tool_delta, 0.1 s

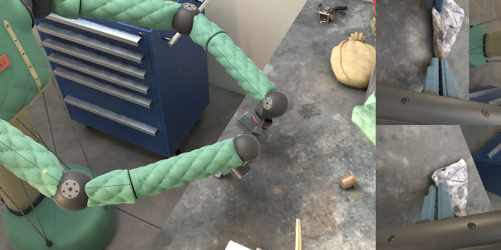R 30 1290 935, -28 91 30, -60 -41 68, 2. L 78 1286 1025, -58 78 -21, -70 -35 62, 2. Camera 1310, -5 75 66, 100 7 0

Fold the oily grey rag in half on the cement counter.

R496488495501498503498 L500488495501499500502
